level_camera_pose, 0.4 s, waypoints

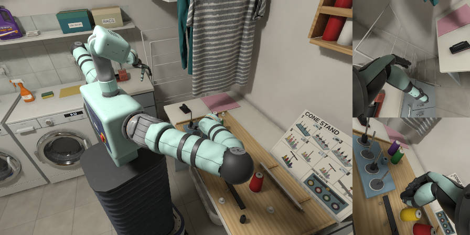R 162 664 670, 0 100 0, 67 0 75, 15, tips 12 24 104, 20 52 106, 5 52 106. L -244 571 1247, 0 100 0, -54 0 -84, 81, tips 13 10 103, 18 -89 104, 3 -90 105. Base. Camera 861, -3 60 80, 100 6 0
R541666417500600500567500575015t500500500i500500500m500500500 L439643562500600500446500416081t500500500i500500500m500500500 B500500500

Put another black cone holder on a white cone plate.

R532667439500600500567499575000t501508498i499494498m500496498
